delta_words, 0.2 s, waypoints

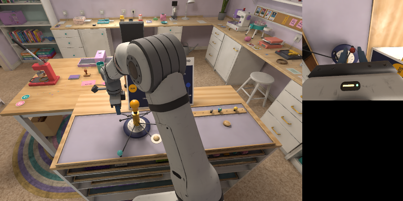R -171 547 525, 0 100 0, -17 0 99, 30. Base. Camera 658, 0 67 74, 100 0 0

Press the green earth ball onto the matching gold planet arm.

R right 1 up 18 away 1 B500500500
